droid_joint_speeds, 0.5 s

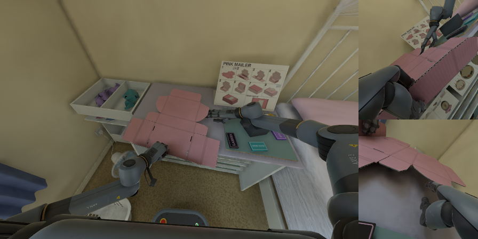R joints 62 56 -99 57 -8 43 75, 644 -225 762, 8 17 -98, 39 90 19, 49, tips 28 82 93, 33 142 96, 6 153 101, -22 144 97. L joints -5 59 -53 125 -33 -29 73, 415 93 770, 35 -20 -92, -79 46 -40, 0, tips 17 -39 123, 24 -53 124, 6 -50 123, -13 -46 119. Torso joints 610. Base. Head 3 48. Camera 128 4 1363, 67 4 -74, 5 -100 0

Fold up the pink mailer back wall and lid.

[-0.04, -0.15, 0.05, -0.11, 0.04, 0.04, -0.09, 0.48, 0.000, 0.000, 0.000, 0.000, 0.000, 0.000, 0.000, 0.000, 0.000, 0.000, 0.000, 0.000, 0.00, 0.00, 0.00, 0.00, 0.00, 0.00, 0.00, 1.00, 0.000, 0.000, 0.000, 0.000, 0.000, 0.000, 0.000, 0.000, 0.000, 0.000, 0.000, 0.000, 0.000, 0.000, 0.000, 0.000, 0.00, 0.00]
